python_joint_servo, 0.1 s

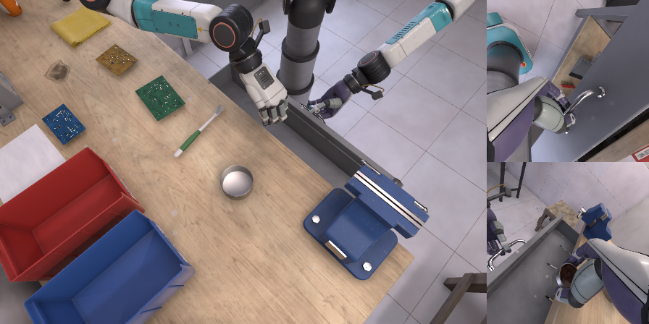R joints 22 59 -56 141 31 -61 28, 308 -104 196, 0 0 -100, 71 71 0, 43, tips 15 16 122, 21 73 123, 4 75 123, -12 68 120, -27 69 107. L joints -15 45 -52 108 61 -7 127, 225 27 49, 42 -90 8, -7 6 100, 0, tips 15 -40 122, 20 -51 118, 3 -55 117, -12 -52 113, -20 -41 99. Torso joints 495. Camera 711 -132 782, -40 -6 -91, -3 100 -5
right.servo_j([0.379, 1.031, -0.983, 2.458, 0.537, -1.065, 0.494])
right.gripper.move(0.043)
right.move_thumb(0.015, 0.016, 0.122)
right.move_index(0.021, 0.073, 0.123)
right.move_middle(0.004, 0.075, 0.123)
right.move_ring(-0.012, 0.068, 0.120)
right.move_little(-0.027, 0.069, 0.107)
left.servo_j([-0.255, 0.788, -0.908, 1.883, 1.064, -0.123, 2.212])
left.gripper.move(0.000)
left.move_thumb(0.015, -0.040, 0.122)
left.move_index(0.020, -0.051, 0.118)
left.move_middle(0.003, -0.055, 0.117)
left.move_ring(-0.012, -0.052, 0.113)
left.move_little(-0.020, -0.041, 0.099)
torso.move(0.495)

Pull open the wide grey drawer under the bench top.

right.servo_j([0.348, 0.904, -1.048, 2.456, 0.395, -1.154, 0.535])
right.gripper.move(0.028)
right.move_thumb(0.018, 0.048, 0.112)
right.move_index(0.020, 0.054, 0.119)
right.move_middle(0.004, 0.061, 0.119)
right.move_ring(-0.012, 0.067, 0.120)
left.servo_j([-0.264, 0.789, -0.900, 1.892, 1.055, -0.125, 2.223])
left.move_thumb(0.015, -0.048, 0.119)
left.move_index(0.020, -0.042, 0.114)
left.move_middle(0.004, -0.046, 0.112)
left.move_ring(-0.012, -0.050, 0.113)
left.move_little(-0.021, -0.042, 0.100)
